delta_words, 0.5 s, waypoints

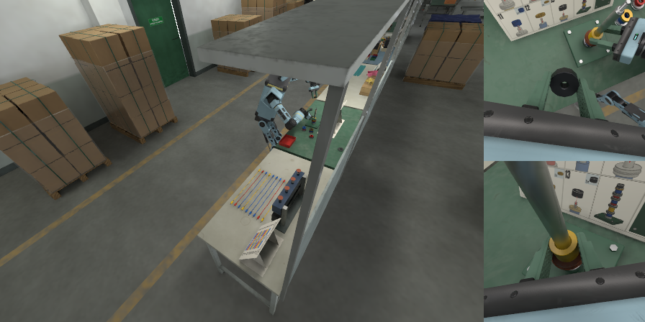R 770 1366 2096, 84 54 8, 9 0 -100, 37. L 795 1188 2288, 17 87 -45, -93 0 -36, 38. Base. Camera 2272, -5 69 72, 100 7 0

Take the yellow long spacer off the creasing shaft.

R up 9 tipaway 0 close 37 L right 0 close 6
